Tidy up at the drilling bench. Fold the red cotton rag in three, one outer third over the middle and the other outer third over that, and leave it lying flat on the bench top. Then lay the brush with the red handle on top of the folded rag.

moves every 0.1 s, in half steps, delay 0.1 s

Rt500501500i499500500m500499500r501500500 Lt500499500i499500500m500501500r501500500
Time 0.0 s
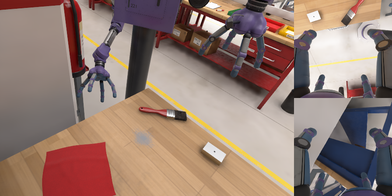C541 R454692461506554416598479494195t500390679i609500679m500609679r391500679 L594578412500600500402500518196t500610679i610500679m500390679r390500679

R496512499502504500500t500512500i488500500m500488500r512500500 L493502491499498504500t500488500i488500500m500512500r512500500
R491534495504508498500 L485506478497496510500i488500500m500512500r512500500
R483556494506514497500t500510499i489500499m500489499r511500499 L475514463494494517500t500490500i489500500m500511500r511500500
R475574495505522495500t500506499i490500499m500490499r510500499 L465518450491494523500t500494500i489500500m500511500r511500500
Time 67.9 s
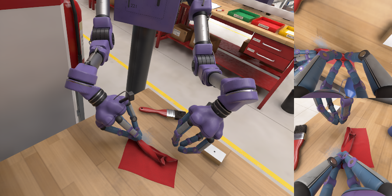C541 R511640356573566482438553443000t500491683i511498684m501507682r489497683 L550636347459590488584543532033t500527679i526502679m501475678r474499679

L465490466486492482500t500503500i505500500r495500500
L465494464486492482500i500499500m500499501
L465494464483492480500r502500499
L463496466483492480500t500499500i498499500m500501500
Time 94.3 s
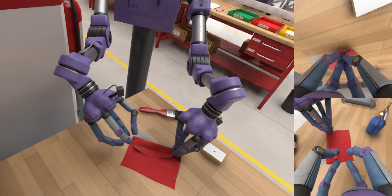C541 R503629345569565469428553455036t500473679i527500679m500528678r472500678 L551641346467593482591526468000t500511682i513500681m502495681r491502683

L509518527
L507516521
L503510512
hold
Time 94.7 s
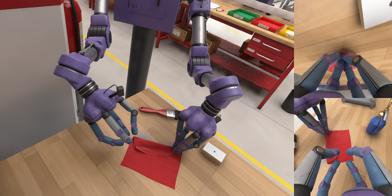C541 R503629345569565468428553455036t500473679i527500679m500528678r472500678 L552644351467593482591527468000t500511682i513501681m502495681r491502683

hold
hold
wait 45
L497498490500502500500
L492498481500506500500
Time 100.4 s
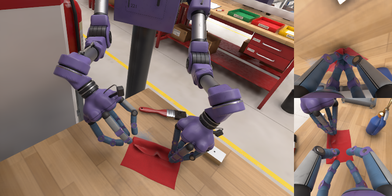C541 R503629345569566468428553455036t500473679i527500679m500528678r472500678 L547645340464593489584527453000t500511682i513501681m502495681r491502683

hold
L502500502498500500500
hold
L500500500
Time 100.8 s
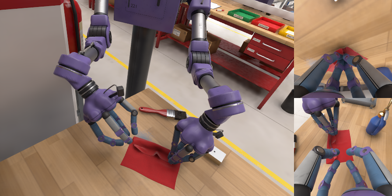C541 R503629345569565468428553455036t500473679i527500679m500528678r472500678 L547645340464593488584527453000t500511682i513501681m502495681r491502683

hold
L501500494500496500500
L504500485500490500500
L506502481500486500500
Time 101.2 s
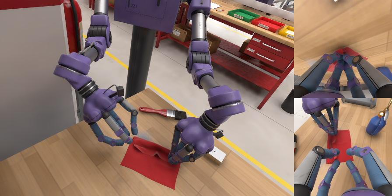C541 R503629345569565468428553455036t500473679i527500679m500528678r472500678 L547645338465593487586527455000t500511682i513501681m502495681r491502683

L503502479500486500500
L504502485500490500500
L501500494
hold
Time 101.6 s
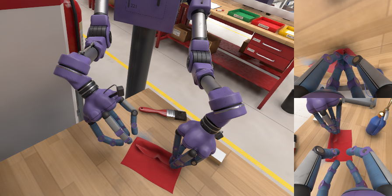C541 R503629345569566468428553455036t500473679i527500679m500528678r472500678 L548646335465593485588527462000t500511682i513501681m502495681r491502683

hold
L499498496t500467477i458499469
L501496492t500473481i464499473m498536475r539498473
L503496490t500492491i487499489m498511490r515498488
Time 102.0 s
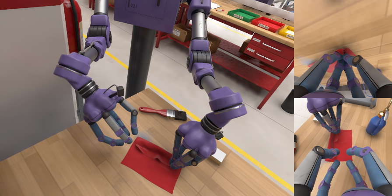C541 R503629345569565468428553455036t500473679i527500679m500528678r472500678 L548645334465593485588527462000t500512682i513501681m502495681r491502683

L503498490t500510497i508499496m498482499r488498495
L503496490t500515498i514499498m498477498r481498498
L501494490t500516499i516499499m498477498r480498500
L501496490t500509500i510500502m500487500r488500500
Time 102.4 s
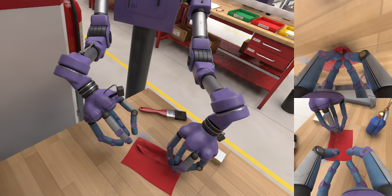C541 R503629345569566468428553455036t500473679i527500679m500528678r472500678 L548644332465593485588527462030t500526679i525500678m500477679r476500680

L501496492t500502500i503500501r496500499
L503484490
L507470489
L507464489
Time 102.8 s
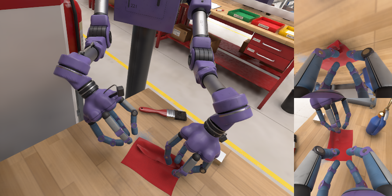C541 R503629345569565468428553455036t500473679i527500679m500528678r472500678 L549641330465593485588527462037t500528679i528500679m500472679r472500679

L505466489
L505462489
L505466491
L503478494
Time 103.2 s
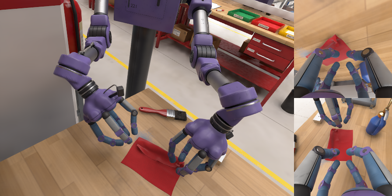C541 R503629345569565468428553455036t500473679i527500679m500528678r472500678 L550634328465593485588527462036t500528679i528500679m500472679r472500679

hold
hold
R500502498 L496500501500496500500t500506500i506500500m500494500r494500500
R498504498500502500500 L490502503500490500500t500518500i518500500m500482500r482500500
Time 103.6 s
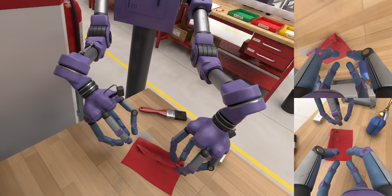C541 R503629345569565469428553455036t500473679i527500679m500528678r472500678 L550633328466593485589527463039t500529679i529500679m500471679r471500679

R498506496 L485504506500482498500t500522500i523500500m500477500r477500500
R498508496500502500500 L481504506502476498500
R498508496500502500500 L476504505502472500500
R496508497500504500500 L473506507502470500500
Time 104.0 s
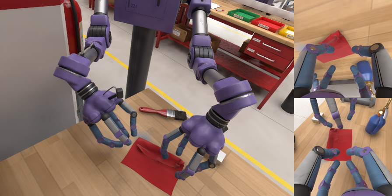C541 R502630344568566468428553456036t500473679i527500679m500528678r472500678 L546634328469593480594526478082t500551679i551500679m500449679r449500679

R496508497 L473506509500468498500t500501500
R495510495500504502500 L473506507500468498500
R495510495 L473506507502468500500
R498510496500504500500 L475506507502470500500
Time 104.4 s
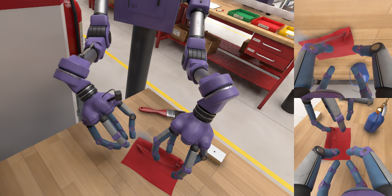C541 R502632343567566466426553458036t500473679i527500679m500528678r472500678 L541635330475593474597526500084t500552679i552500679m500448679r448500679

R496510497 L473504507502470498500
R496510497500504500500 L473506507502468498500
R495508495 L473510507500470498500
R497508494 L475514507500472500500
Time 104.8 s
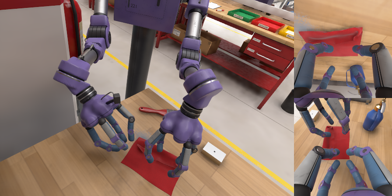C541 R501634342566566465426553460036t500473679i527500679m500528678r472500678 L536636331483594470594525522084t500552679i552500679m500448679r448500679

R497508494500502500500 L481520506500478500500
R496508497500504500500 L486528504502484500500
R496508499 L492530503500488498500
R498506498 L492528503500490500500
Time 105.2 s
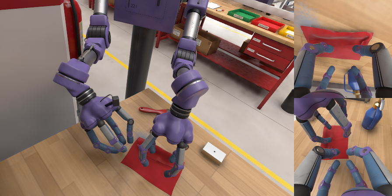C541 R500636341566566464425553461036t500473679i527500679m500528678r472500678 L533641332487594468591524535084t500552679i552500679m500448679r448500679

L494518503
hold
hold
hold
L500504500
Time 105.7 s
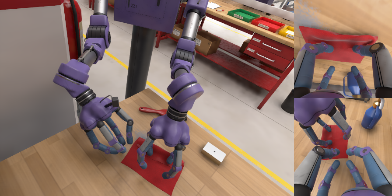C541 R500636341566566463425553461036t500473679i527500679m500528678r472500678 L532644333488594468590524537084t500552679i552500679m500448679r448500679

L502508500500500502500
L502510500
L500506500500500502500
L496502501
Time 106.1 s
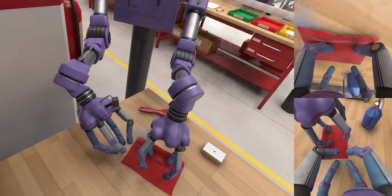C541 R500636341566566463425553461036t500473679i527500679m500528678r472500678 L532645333487594468589525537084t500551679i552500679m500448679r448500679

L494502499500504500500
L488502500500506500500
L484502498500508500500
L482502498500510500500
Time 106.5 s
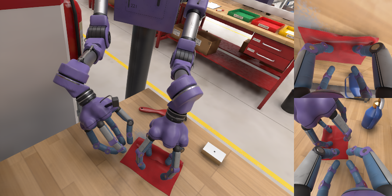C541 R500636341566566463425553461036t500473679i527500679m500528678r472500678 L530645332486594469591525534084t500551679i552500679m500448679r448500679

L483502496500510502500
L484500498500510502500
L486500498500508500500
hold
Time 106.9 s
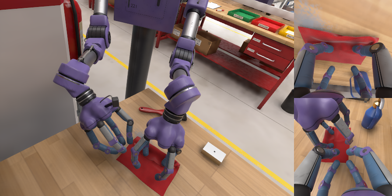C541 R500636341566566463425553461036t500473679i527500679m500528678r472500678 L526645332483594470593525527084t500551679i552500679m500448679r448500679

Lt500501501
L500502500
hold
hold
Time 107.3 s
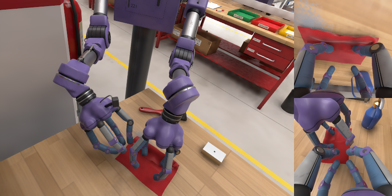C541 R500636341566566463425553461036t500473679i527500679m500528678r472500678 L526645332484594470593525527084t500551679i552500679m500448679r448500679

L501502504500498502500
L499502508500496502500
L500502516500490500500t500502500
L501502522500486500500
L500502528500482502500
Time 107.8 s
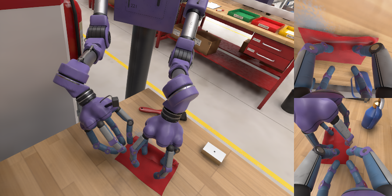C541 R500636341566566464425553461036t500473679i527500679m500528678r472500678 L526645334485594469592525532084t500552679i552500679m500448679r448500679

L502502532500480502500
L502502534500480500500t500501500
L502502534500480500500
L500502530500480500500
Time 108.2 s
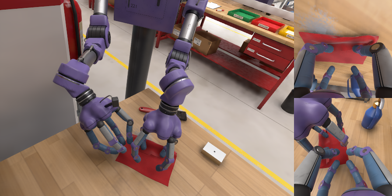C541 R500636341566566464425553461036t500473679i527500679m500528678r472500678 L527645342489594467585526545085t500552679i552500679m500448679r448500679

L501502526502484500500
L500502518502488500500
L500502512502492500500
hold
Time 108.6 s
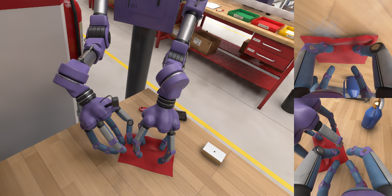C541 R500636341566566464425553461036t500473679i527500679m500528678r472500678 L527645346492594466581525553084t500552679i552500679m500448679r448500679

L500502502
hold
hold
hold
Rt500498500i502500500m500502501r498500501 L502482500498500498500t500489501i489500501m500512500r513500500
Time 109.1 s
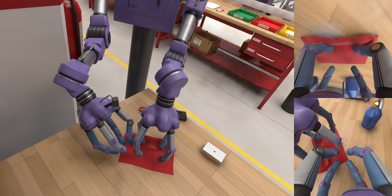C541 R500636341566566463425553461036t500473679i527500679m500528678r472500678 L527645346493594467581525554084t500552679i552500679m500448679r448500679

L510464501t500489500i489500500
Rt500498500m500501500r498500500 L536460501500502498500t500487500i488500500m500513500r513500500
L566472500t500487500i487500500m500513500r513500500
L577494500t500489500i488500500m500511500r506500500
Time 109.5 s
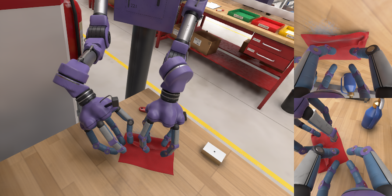C541 R500636341566566463425553461039t500470679i529500679m500529679r470500679 L534639346494594466581524553054t500536679i538500679m500463679r463500680

L573512503t500494500i494500500m500506500r507500500
R502502500500500502500 L553530505t500495498i493500497m500507497r508500497
R506504497502498502500 L535536504t500499500i498500500m500502500r503500500
R508504497502496502500 L522528497i499500500r501500500
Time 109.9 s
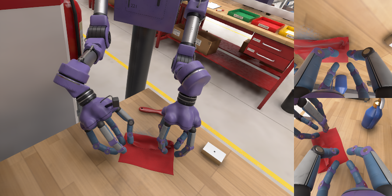C541 R500637341565567464425553461039t500470679i529500679m500529679r470500679 L546643347494594467582524553038t500528678i529500678m500471678r472500678

R506506499501496504500 L521514487m500499501
R508506499501496504500 L523504477
R510506499502496504500 L527500470
R510506497502496504500 L528500468
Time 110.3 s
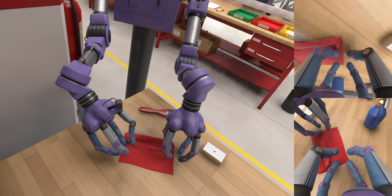C541 R502638341565569467425552459039t500470679i529500679m500529679r470500679 L551645343494594467582524553039t500529679i530500679m500470679r471500679

R510508499502494504500 L526496466
R510506499501494504500 L506486465498502500500
R510508499501496504500 L481476460496506501500
R510506499502496502500 L454476457494510501500
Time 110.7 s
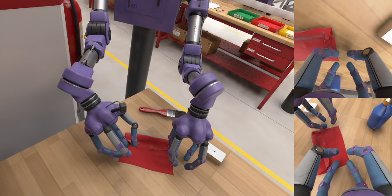C541 R504640341564571470425550457039t500470679i529500679m500529679r470500679 L552643335493594466582525551039t500529679i530500679m500470679r471500679

R508506497502496502500 L440484455494510501500
R506506497500496502500 L441498463496508501500
R506504499500496502500 L455508475496506501500
L476510489
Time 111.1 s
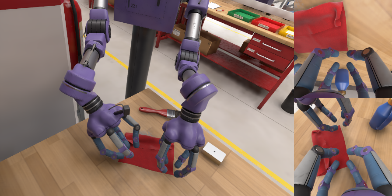C541 R506641340564572473426549455039t500470679i529500679m500529679r470500679 L541642328490593464585526545039t500529679i530500679m500470679r471500679

L491504495
hold
hold
hold
R500506500 L498508498
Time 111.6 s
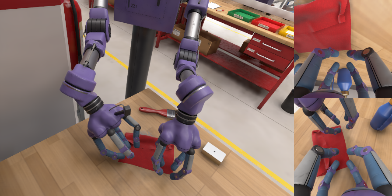C541 R506641340564572473426549455039t500470679i529500679m500529679r470500679 L540642327490593464585527545039t500529679i530500679m500470679r471500679

R500514500 L498514496
R500518500 L497518494
R500518500 L498518496
R500516500 L498516498
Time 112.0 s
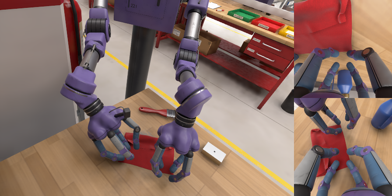C541 R506644340564572473426549455039t500470679i529500679m500529679r470500679 L539645326490593464585527545039t500529679i530500679m500470679r471500679

R500512498 L498512500
R500508500 L500508500
R500506500 L500508500t500501500
R500506500
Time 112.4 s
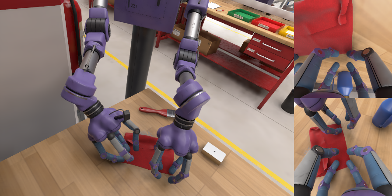C541 R506646340564572473426549455038t500470679i529500679m501528678r471500678 L539647326490593463585527545038t500528678i530500679m500470679r471500679

Rm499502501 Lt500502501
Rr499501501 Lt500503501
R500504500
Rm499503502
R500506502t500505500i494500500m499497501r504501501 L498508502t500497501i496500501m500505500r505500500
R501508504 L497510504
R499510506t500505500i494500499m499496500r504501500 L495510505t500497501i495500500m500506500r506500500
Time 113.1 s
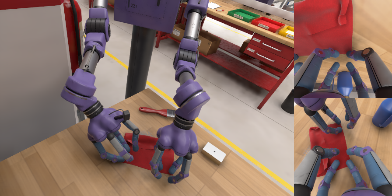C541 R506646341564572473426549455031t500474679i526500680m501525678r475499679 L539647326490593463585527545032t500525678i526500679m500474679r474500679

R499510506t500505500i493500499m499496500r505501500 L495510505t500497501i495500500m500506500r506500500
R499510506t500505500m499497501 L495510507t500497501i495500500m500506500r506500500
R499508506t500505500i495500500m499497501r504501501 L495510507t500497501m500506500r506500500
R499508506t500505500i495500500m499497501r504501501 L497510506t500497500i496500500m500506499r506500499
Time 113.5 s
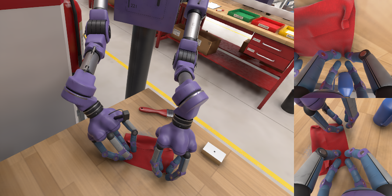C541 R505647342564572473426549455019t500480679i519500679m502519678r481499678 L538647327490593463585527545019t500519678i520500678m500480679r480500679

R501508508t500505500i495500500m498497501r504501501 L497510506t500497500i496500500m500506499r506500499
R501508508t500505500i495500500m498497501r504501501 L495508507t500497501i496501501m500506500r506500500
R501508506t500505500i495500500m498496501r505501500 L495508507i496501501m500505500r505500500
R499508506t500506500i495500500m498496501r505501500 L495508507t500498502i496501501m500505500r505500500
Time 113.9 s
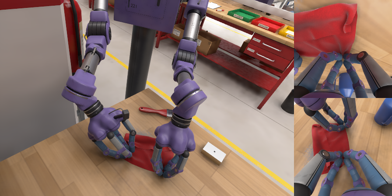C541 R505648343564572473426549455007t500486679i514500679m502513678r488499679 L537648328490593463585527544007t500514678i514499679m500487679r487500679

R499506506t500506499i494500499m498496500r505501500 L497508506t500497501i496501500m500506499r506500499
R499506508t500507499i493501499m498495500r506501500 L497508506t500496501i495501500m500507499r507500499
Rt500508498i491501500m498494499r508501501 Lt500495500i494501500m500508501r508500501
R501508504t500509499i490500500m497492501r509501500 L497510504t500499500i492501500m500510500r509500500
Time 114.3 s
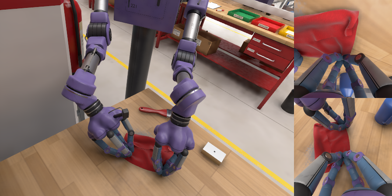C541 R505647344564572472426549455005t500488682i512500682m503513681r490499682 L537647329490592463585527544004t500511680i512499681m500488682r488500682

Rt500511498i489500497m497490499r509501498 Li490501500m500511498r510500498
Ri490501496m497488497r507501497 Lt500491495i489501493m500516492r516500492
Rt500516491i480501491m497482491r518502491 Lt500481489i477500482m501532480r531500481
Rt500526484i466502481m497468481r532502481 Lt500472482i465500470m501544468r544499469
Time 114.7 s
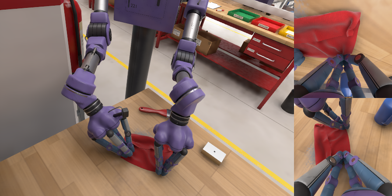C541 R505647344564571472426549455003t500488684i511498684m503511684r491498683 L537647330490592463585527544002t500511680i509500681m499490684r490501683

Rt500535477i453502468m497455468r546502469 Lt500471480i461500468m501547464r546499465
Rt500536476i451502465m497453466r548501466 Li462501469
Rm497453465r547501466 L500508500m500546465
hold
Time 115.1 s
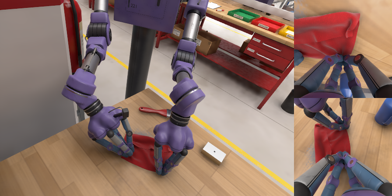C541 R505647344564571472426549455001t500489683i509498683m503509683r493499683 L537648330490593463586527544000t500509679i508499680m500490684r492500683

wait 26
R500506502 L500502502500510500500
R500502502502498502500 L501496504498522500500
R500498502500496502500 L505488505496532501500
R500494502 L505484505494536501500
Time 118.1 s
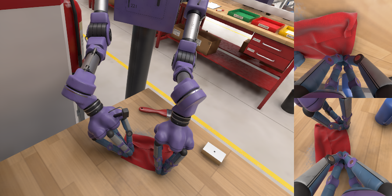C541 R505647344564572473426549454001t500489683i509498683m503510683r492499683 L537647330486592464590527535000t500509679i508499680m500490684r492500683

R502492502500496500500 L503482508494538501500
R502490500 L503482508496540501500
R500488500500496500500 L505482509496540499500
R500486502500494500500 L506482513494538499500
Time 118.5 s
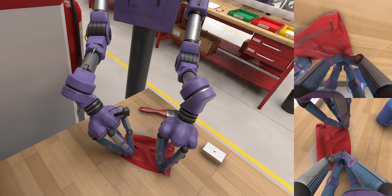C541 R505646344565572475427549453001t500489683i509498683m503510683r492499683 L537643332477591465596528508000t500509679i508499680m500490684r492500683

R501486506500494500500 L508482517494538499500
R501488508500494500500 L508484519496540499500m500543463r541500464
R501488510500494500500 L507484521496540499500
R500488512500492498500 L507486523496538499500
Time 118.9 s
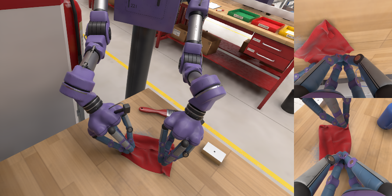C541 R505643346566572478429549449001t500489683i509498683m503510683r492499683 L538640336469590469594526479000t500509679i508499679m499489683r491500682

R500490514500492498500 L507490525494538497500t500479486i470501477m500536472r534500473
R502494514500492500500 L509494523494538497500t500485491i478501485m500528481r525500482
R504496514502492500500 L509496525496540497500t500492495i488501492m500519488r516499489
R502500512502492500500 L509496525496540497500t500498498i496501497m499510494r507499495
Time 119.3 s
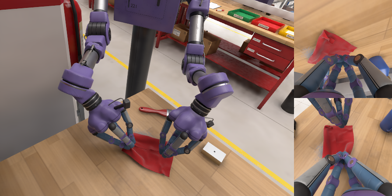C541 R506641349567572481432549445001t500489683i509498683m503510683r493500683 L540638341463589474585522453002t500509679i508497679m499488682r490499681

R500500512500492498500 L509498525495538495500t500498498i496500497m499510494r507500495
R502500514500490498500 L507498525495538495500t500498498i496500497m499510494
R502502514500490500500 L507500525495538495500
R502500512500492500500 L507502523495538495500
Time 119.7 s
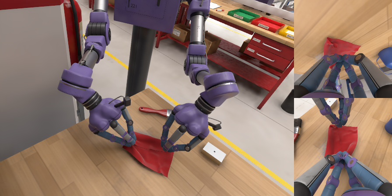C541 R506641352569571485436550441001t500489683i509498683m503510683r493500683 L541637347460590482569516430004t500510678i509497679m498487682r489499681

R502500512500492500500 L507504521493538495500r508500496
R502500512500492500500 L504506518493538495500m500510495
R501502510502492500500 L504508518495538493500i496501498m500509495r507501496
R503502510502492500500 L504508516495538493500
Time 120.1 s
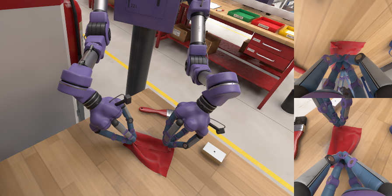C541 R506641354569571489439549438001t500489683i509498683m503510683r493500683 L543638351460591488548510413004t500510678i509497679m498487682r489499681

R501502510500494500500 L504510514495532493500t500498499
R501500510500494498500 L503510512495524495500m499509495
L501506508
L500502502500504500500
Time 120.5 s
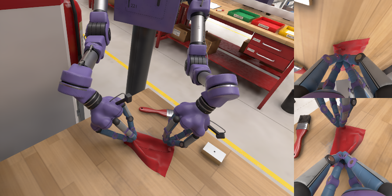C541 R507641356571570492443550435001t500489683i509498683m503510683r493500683 L543640354462592493529505404004t500511678i510498679m498487681r489500681

hold
R500500500 L500498500
Li497501497m500508495
Lt500498498
hold
